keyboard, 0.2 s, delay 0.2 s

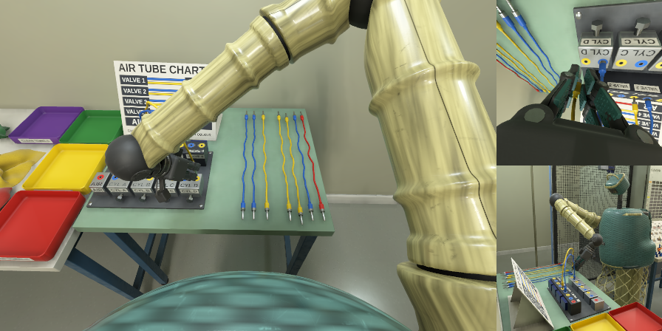R -165 500 415, 22 81 54, -93 0 38, 13. Camera 1453, 0 76 65, 100 0 0

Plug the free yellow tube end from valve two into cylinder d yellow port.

> f4 w1 x13
